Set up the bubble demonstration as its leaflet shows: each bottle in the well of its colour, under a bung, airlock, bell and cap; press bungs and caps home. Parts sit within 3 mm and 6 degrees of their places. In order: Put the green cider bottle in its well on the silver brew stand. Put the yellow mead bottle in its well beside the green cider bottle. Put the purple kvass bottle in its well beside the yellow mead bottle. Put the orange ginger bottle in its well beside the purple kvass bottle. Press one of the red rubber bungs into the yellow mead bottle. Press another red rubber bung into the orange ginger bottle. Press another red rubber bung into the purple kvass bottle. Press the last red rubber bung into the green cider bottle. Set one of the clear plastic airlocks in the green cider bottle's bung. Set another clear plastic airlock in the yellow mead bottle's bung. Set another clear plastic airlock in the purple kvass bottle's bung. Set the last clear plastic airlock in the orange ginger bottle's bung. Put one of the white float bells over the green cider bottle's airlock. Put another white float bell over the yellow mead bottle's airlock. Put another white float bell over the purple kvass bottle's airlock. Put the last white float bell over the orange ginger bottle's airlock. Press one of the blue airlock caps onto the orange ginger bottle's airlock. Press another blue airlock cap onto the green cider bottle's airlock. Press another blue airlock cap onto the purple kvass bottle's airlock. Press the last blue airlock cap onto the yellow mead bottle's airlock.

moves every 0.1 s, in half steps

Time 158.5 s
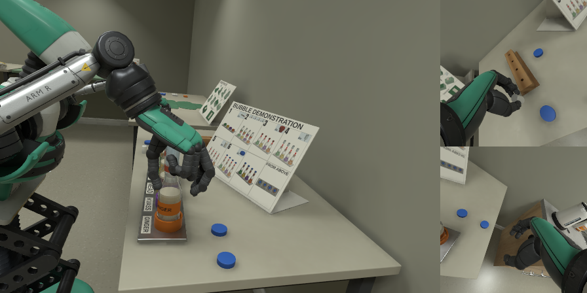C517 R488552360500600500600500503047t515515624i524578625m506578625r490540566l479539559e408548311 L437579581500600501402500479013t516467625i524441626m506438625r490458558l478459553e336560556

L525452399497504501500t501490497m499506498r500499498
L528452397498504499500l500499498
L528458395499504502500
L531456392500504500500
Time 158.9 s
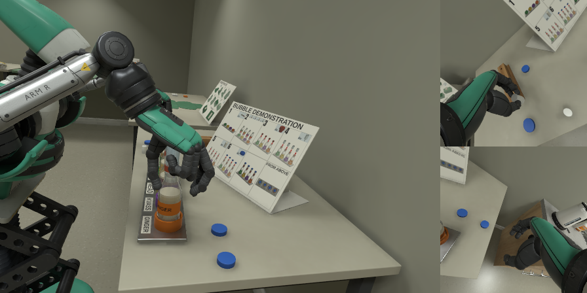C517 R488552360500600500600500503047t515515624i524578625m506578625r490540566l479539559e407547310 L442569560500600501402500481012t516467624i524441626m506438626r490457556l478458551e340557558

L532454390498504499500e545468518
L532454390498504499500e555462519
L532452390500504500500
L532452390500506500500
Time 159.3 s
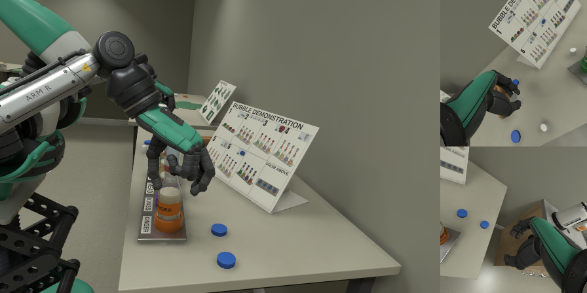C517 R488552360500600500600500503047t515515624i524578625m506578625r490540566l479539559e407548311 L448561540500600501401500483012t516467624i524441626m506438626r490457556l478458551e351549562

L530454392
L527454393497504501500
L528454391498504499500e575430492
L529454394498504499500e576426484
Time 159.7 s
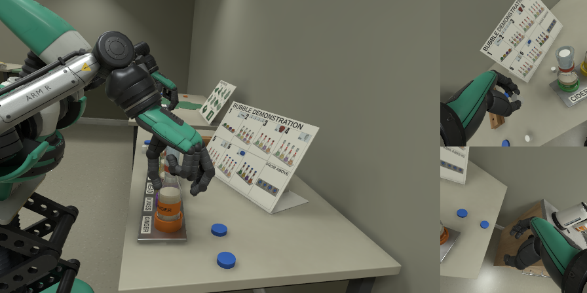C517 R488552360500600500600500503047t515515624i524578625m506578625r490540566l479539559e407547311 L454551515500600501401500487012t516466624i524441626m506438626r490457556l478458551e366536562

L530454396500504500500e576424476
L530454396500504500500
L530456396500504500500t499494499i499503499m501505498
L532456397498504499500r500500501l501501501
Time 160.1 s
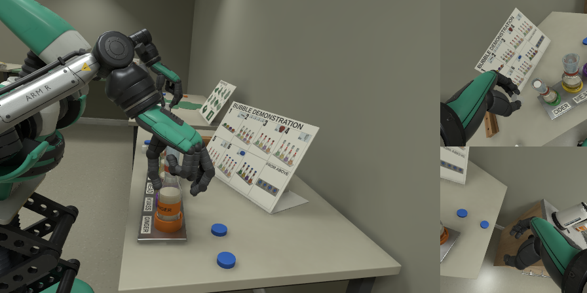C517 R488552360500600500600500503047t515515624i524578625m506578625r490540566l479539559e407547311 L459542496499600501401500489012t516467625i524441626m506438626r490457556l478458551e382521555

L532456397498504499500e569436444
L531456394498504499500t501491497e566436434
L532460390498504499500m499506497e564442427
L533474389499506497500r500500499l500499500e563454424
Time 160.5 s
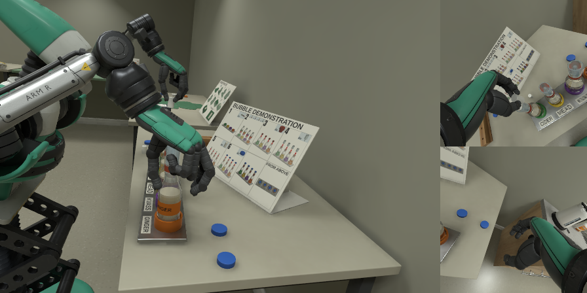C517 R488552360500600500600500503047t515515624i524578625m506578625r490540566l479539559e407547311 L466533471499600500400499492012t516467624i524441626m506439625r490457557l479459552e397508541

L528498395i499503499e557466429
L520528424t500491498
L511548457500502500500l500500499
L503542484
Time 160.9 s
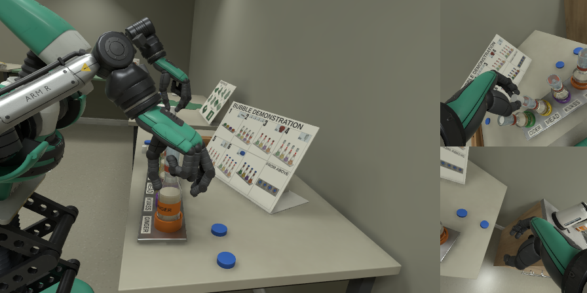C517 R488552360500600500600500503047t515515624i524578625m506578625r490540566l479539559e407547311 L470539457499600501400499494012t516467625i524441625m506439625r490457557l478458551e406504531

Lt500493498i500502499m500504498
L499502502r500500501l501500501
hold
L500500500l501501502
hold
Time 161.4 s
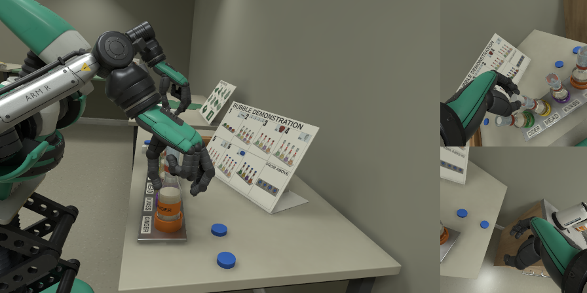C517 R488552360500600500600500503047t515515624i524578625m506578625r490540566l479539559e407547311 L470540457500600501400500494013t516467625i524441625m506438625r490457558l479459553e406504531

L500500500501500498500
L497504497506500496500
L496510494513500492500
L496516494
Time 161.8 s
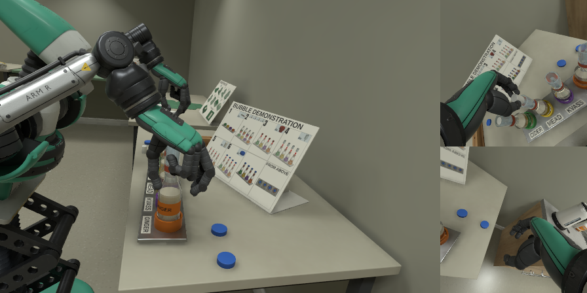C517 R488552360500600500600500503047t515515624i524578625m506578625r490540566l479539559e407547311 L470542456503600506400504494013t516467625i524441625m506438625r490457558l479459553e407504530

L499520497505500498500
L500522500
L499520502
L498514499
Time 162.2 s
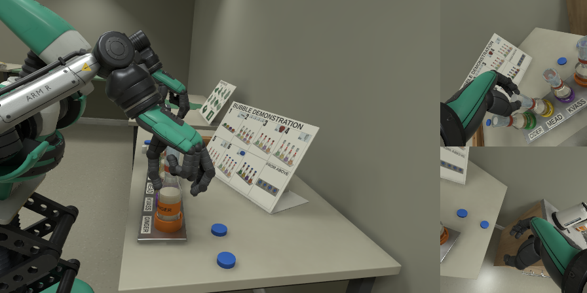C517 R488552360500600500600500503047t515515624i524578625m506578625r490540566l479539559e407547311 L470546456504600507400504494013t516467625i524441625m506438625r490457558l479459553e407504529

L498508499
L498504499
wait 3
L500500500
L502500501t499495499i499502500m500504499r500500501
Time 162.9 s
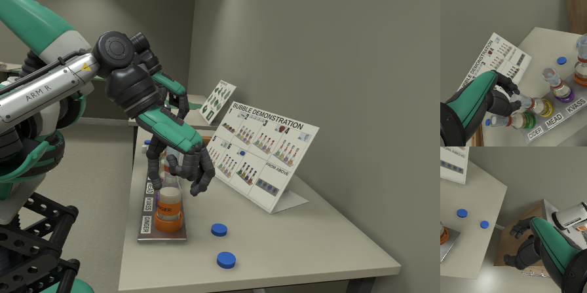C517 R488552360500600500600500503047t515515624i524578625m506578625r490540566l479539559e407547311 L469547456504600507400504494013t516467625i524441625m506438625r490457558l479459553e408505530

Lt500498500i500501500m500501500r500501500
L500502500t500501500i500499500m500499500r500500499
Lr500500499
Lt500502500i500498500m500498500
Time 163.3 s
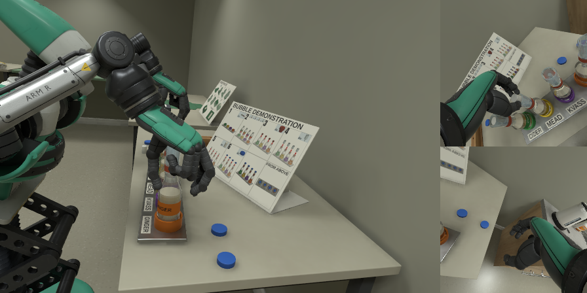C517 R488552360500600500600500503047t515515624i524578625m506578625r490540566l479539559e407547311 L470547456504600507400504494015t515468625i524440625m506437625r490458558l479459553e408505530

Lt500503500i500497500m500498500
L497498501t500507500i500493500m500494500r500500501l500500501e494494500
L484482509500502500500t500510500i500492500m500493500r500502503l500501502e482492509
L466470520500504500500t500510500m500496500r500503504e469496523
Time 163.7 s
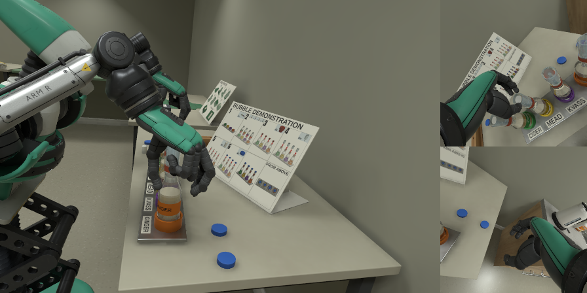C517 R488552360500600500600500503047t515515624i524578625m506578625r490540566l479539559e407547311 L469547457503600507400504494024t515473625i524434625m506432625r490458558l479459554e406504530

L441478543497508501500t500503500r500502504e451510550
L425500563497510501500t500499500l500500502
L421516580497510501500r500500502
L425526588499512504500r500500502l500500502
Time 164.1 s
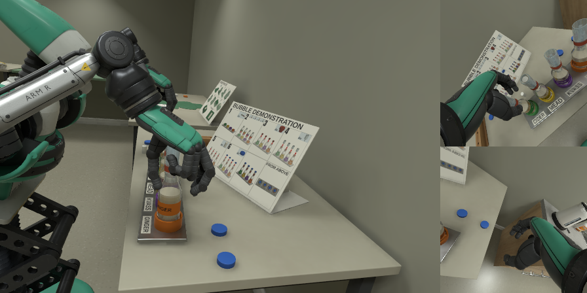C517 R488552360500600501600500503047t515515624i524578625m506578625r490540566l479539559e407547311 L455545468504600505400504501032t515477625i524430625m506430625r491461563l478460556e394509544

L435530594499512504500l500500502
L445530597499512504500r500500502
L455530603499512504500r500499501l500500502
L463530606499512504500r500499501
